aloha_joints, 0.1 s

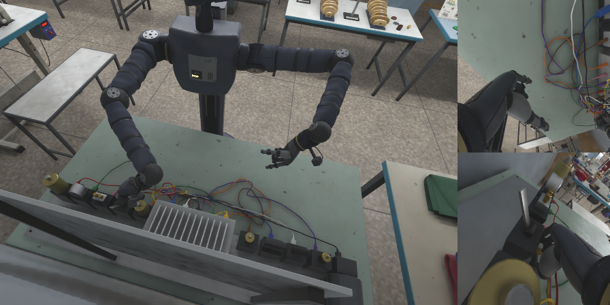R joints 86 10 -106 54 -113 98 -35, 659 -182 27, 16 -2 -99, -10 -99 0, 4, tips 14 34 106, 18 60 108, 6 45 62, -10 42 56, -22 41 51. L joints -37 107 24 102 -45 63 -79, 464 314 155, 9 -94 -33, 3 -33 94, 71, tips 15 12 123, 15 -105 124, 7 -43 74, -10 -40 66, -22 -39 60. Torso joints 649. Base. Camera 944 188 862, -57 -3 -82, -12 99 5
[-0.649, 1.871, 0.422, 1.772, -0.782, 1.102, -1.372, 0.74, 0.015, 0.012, 0.123, 0.015, -0.105, 0.124, 0.007, -0.043, 0.074, -0.010, -0.040, 0.066, -0.022, -0.039, 0.060, 1.497, 0.181, -1.854, 0.948, -1.966, 1.712, -0.615, 0.04, 0.014, 0.034, 0.106, 0.018, 0.060, 0.108, 0.006, 0.045, 0.062, -0.010, 0.042, 0.056, -0.022, 0.041, 0.051, 0.649, 0.000, 0.000, 0.000]

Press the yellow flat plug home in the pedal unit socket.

[-0.653, 1.873, 0.423, 1.770, -0.779, 1.101, -1.374, 0.74, 0.015, 0.012, 0.123, 0.015, -0.106, 0.123, 0.007, -0.043, 0.074, -0.010, -0.040, 0.065, -0.021, -0.039, 0.060, 1.500, 0.188, -1.855, 0.966, -1.969, 1.714, -0.609, 0.00, 0.020, 0.053, 0.095, 0.022, 0.041, 0.096, 0.006, 0.045, 0.062, -0.011, 0.043, 0.056, -0.021, 0.040, 0.052, 0.649, 0.000, 0.000, 0.000]
